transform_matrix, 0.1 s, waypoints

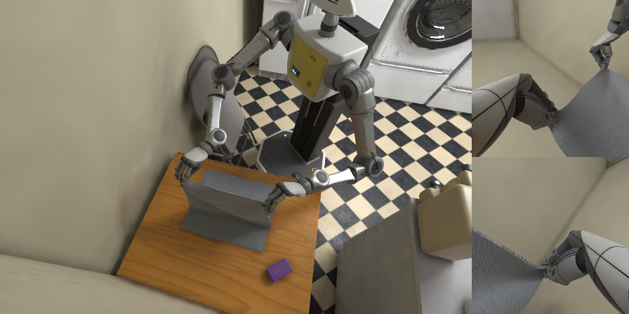R 845 189 1028, 77 30 -57, 52 24 82, 0, tips 18 45 134, 26 57 137, 5 45 132, -11 51 132. L 602 439 1020, 90 13 -42, -44 21 -87, 0, tips 17 -41 135, 22 -55 136, 7 -50 135, -11 -52 132. Camera 846 659 1889, -24 -46 -86, -87 49 -2
right matrix: -0.380 0.519 0.766 0.845 0.925 0.240 0.296 0.189 -0.031 0.820 -0.571 1.028; gripper: 0.000; thumb: 0.018 0.045 0.134; index: 0.026 0.057 0.137; middle: 0.005 0.045 0.132; ring: -0.011 0.051 0.132
left matrix: 0.028 -0.444 0.896 0.602 -0.968 0.210 0.135 0.439 -0.248 -0.871 -0.424 1.020; gripper: 0.000; thumb: 0.017 -0.041 0.135; index: 0.022 -0.055 0.136; middle: 0.007 -0.050 0.135; ring: -0.011 -0.052 0.132

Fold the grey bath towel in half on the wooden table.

right matrix: -0.386 0.448 0.807 0.870 0.922 0.228 0.314 0.213 -0.044 0.865 -0.501 1.065; thumb: 0.020 0.070 0.123; index: 0.021 0.038 0.129; middle: 0.006 0.044 0.132; ring: -0.011 0.052 0.132
left matrix: 0.042 -0.343 0.938 0.626 -0.951 0.275 0.143 0.463 -0.307 -0.898 -0.315 1.054; thumb: 0.021 -0.070 0.123; index: 0.021 -0.038 0.129; middle: 0.006 -0.044 0.131
